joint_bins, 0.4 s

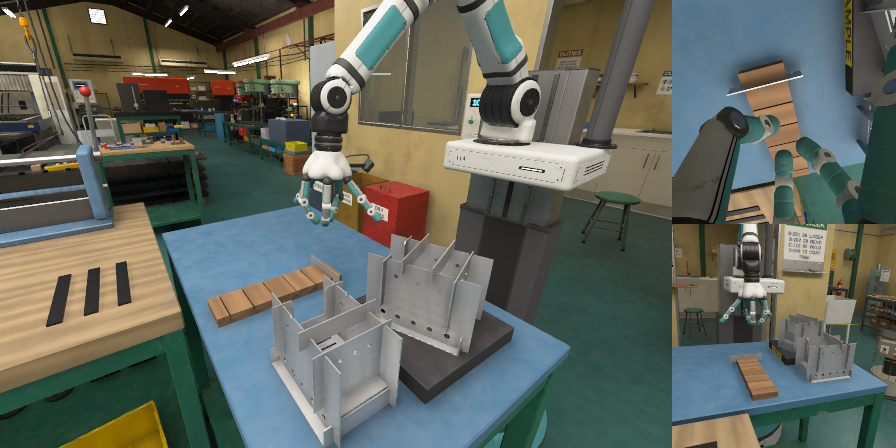R joints 13 32 106 5 38 -36, 591 -112 174, 9 3 -100, 94 32 10, 24, tips 0 -20 147, 113 -37 129, 12 16 147, -12 16 147, -112 -37 129. Torso joints 799. Base. Camera 979 421 427, -57 -73 -38, -79 62 0

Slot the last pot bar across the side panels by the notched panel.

135 154 131 124 95 180 40 128 128 128 128 128 128 128 128 128 128 128 128 128 128 128 128 128 128 128
